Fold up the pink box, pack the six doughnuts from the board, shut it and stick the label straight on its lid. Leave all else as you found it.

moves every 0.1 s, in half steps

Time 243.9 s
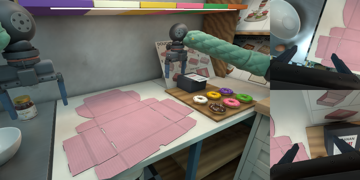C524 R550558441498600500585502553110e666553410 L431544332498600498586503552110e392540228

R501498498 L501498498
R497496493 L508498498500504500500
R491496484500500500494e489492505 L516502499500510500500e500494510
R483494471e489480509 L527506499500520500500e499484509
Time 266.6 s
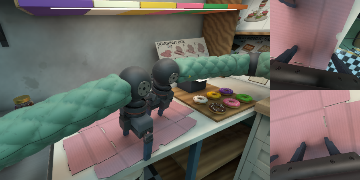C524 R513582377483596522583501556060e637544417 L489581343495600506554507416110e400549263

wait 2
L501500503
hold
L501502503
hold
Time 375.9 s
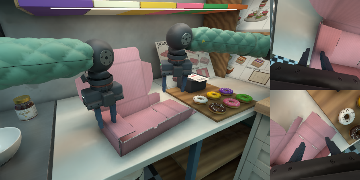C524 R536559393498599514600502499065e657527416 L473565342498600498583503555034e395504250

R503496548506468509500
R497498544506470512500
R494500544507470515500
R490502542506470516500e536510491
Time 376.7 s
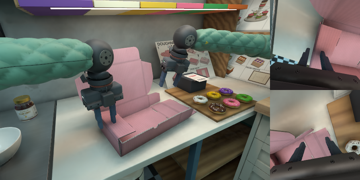C524 R534559407477596517593517534065e671529412 L473565342498600498583502556034e395504250

hold
R500498500
hold
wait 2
E489495
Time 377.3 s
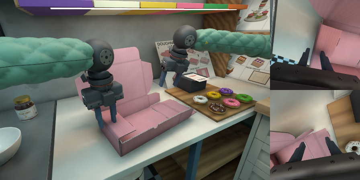C524 R534559408476596517592517534065e671529412 L473565342498600498583502555034e395504250

E465485
E431471
E397457
E371446
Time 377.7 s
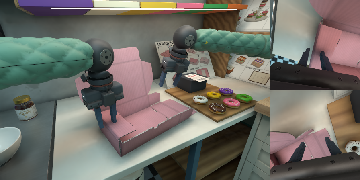C524 R534559408476596517592517534065e671529412 L473565342498600498583502555034e395504250

E359441
L500500498 E361441
E377448
E407460
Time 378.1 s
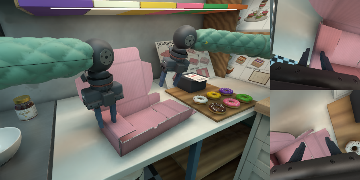C524 R534559408476596517592517534065e671529412 L473565342498600498583502555034e395504250

E444476
hold
hold
hold
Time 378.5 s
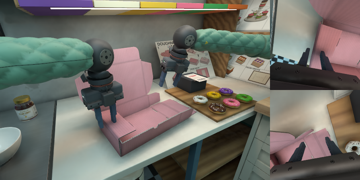C524 R534559408476596517592517534065e671529412 L473565342498600498583502555034e395504250

hold
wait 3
R504498498 L504500500 B500501500
R507498501 L508500503 B500503500
R513498505 L510500504 B500506500
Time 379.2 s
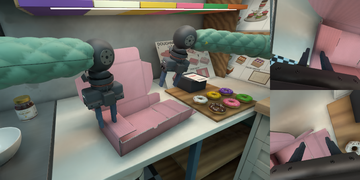C524 R534559408476596516592517534065e671529412 L473565342498600498583502555034e395504251

R516496507 L513500505 B500508500
R518496508 L516500508 B500510500
R521496509 L522500511 B500512500
R522498512 L524500512 B500514500
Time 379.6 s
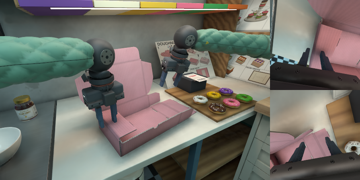C524 R535559408476596517592517534065e671529408 L473565342498600498583503555034e393504253

R525498513 L525500513 B500515500
R525496513 L525500513 B500516501
R527496513 L528500515 B500516501
R525496513 L528502515e514498540 B500516500
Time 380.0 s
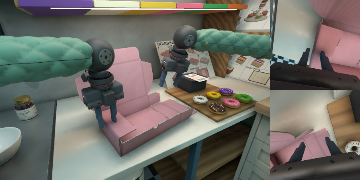C524 R534559408476596516592517534065e671529403 L473564342498600498583502556034e389504256

R526496515 L528502515 B500516500
R526496515 L525500513 B500516500
R522498512 L522500512 B500514500
R522498511 L520500511 B500513500
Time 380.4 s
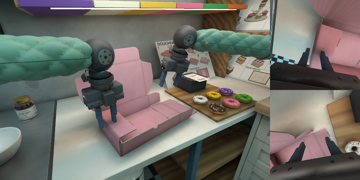C524 R534559408476596516592517534065e672529397 L473564342498600498583502556034e386502259

R519496509e513496495 L519502509 B500511500
R516496507 L516502507 B500510500
R510496504 L510500504 B500507500
R507498501 L507500501 B500505500
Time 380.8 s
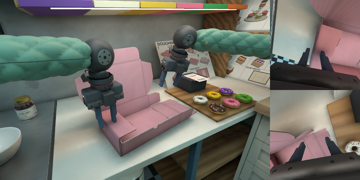C524 R534559408476596517592517534065e671528393 L473565342498600498583502556034e385502260

R504498500
hold
hold
L498498496500500500500 E503502
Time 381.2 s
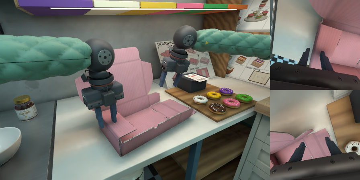C524 R534559408476596516592517534065e671528392 L473565342498600498583502556034e384502261

E520510
L498498496 E549525
E584542
E613556
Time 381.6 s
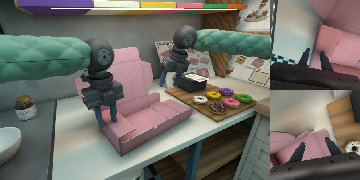C524 R534559408476596516592517534065e671528393 L473564342498600499583502556034e384502260

E630564
E629563
E612555
E582540
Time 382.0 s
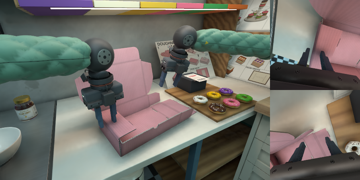C524 R534559408476596516592517534065e671528392 L473564342498600498583502556034e384502260

hold
hold
hold
hold
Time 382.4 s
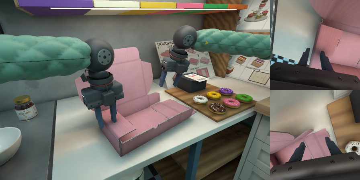C524 R534559408476596516592517534065e671528392 L473564342498600498583502556034e384502260

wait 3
R498496504501496503500 L499500497
R496496512502490505500 L498502499
R496498521503484508500 L499504497
R495498524505480509500 L499504497
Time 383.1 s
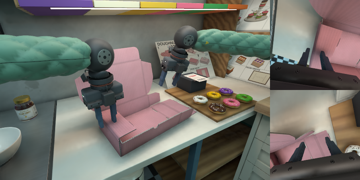C524 R534559410472595516589520540065e673529392 L473564342498600499583502556034e384503260

R495498529504478511500 L499506497
R495498529504476511500 L499506497
R488502532505478512500 L499508497
R477510538505482509500
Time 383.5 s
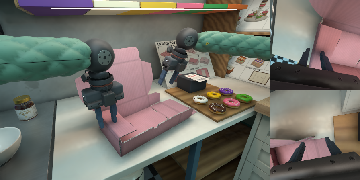C524 R533560417463592513580525555065e676531390 L473565342499600499583502556034e384503260

R466520541504486506500
R459528542504492504500
R460538540505494503500
R465542530504496502500
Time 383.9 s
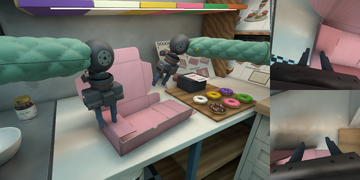C524 R526565425459590512575526561065e669535393 L473565342499600499583502556034e384503260

R483548507502498501500e480518508
R501550485
R509538478
R506526483
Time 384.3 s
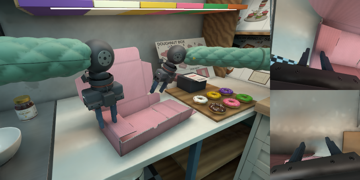C524 R524577426458590512574526563065e669538393 L473565342499600499583502556034e384503260

R503512490
hold
hold
R499496497
hold
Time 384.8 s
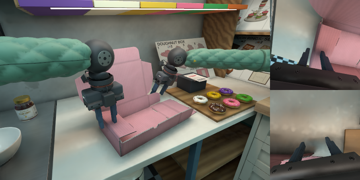C524 R524578425458590512574526563065e670538393 L473565342499600499583502556034e384503260

hold
R497494496
hold
hold
R497496496
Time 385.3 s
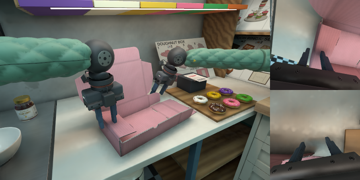C524 R524578424458590512574526563065e670538393 L473565342499600499583502556034e384503260

hold
hold
R507494490 L497508496
R515492483 L497512496
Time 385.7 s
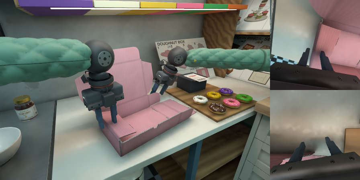C524 R525578423458590512574526563065e670538393 L473565342499600499583502556034e384503260

R524490474
R529490465501500498500
R525488459504502496500
R521486457505502494500
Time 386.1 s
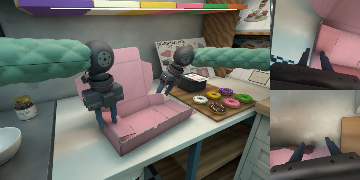C524 R530576417459590514574524562065e675537390 L473566342499600499583502556034e384504260

R512486453506502492500
R504486451507504490500
R495488451505504489500
R488488452505504489500e466492519
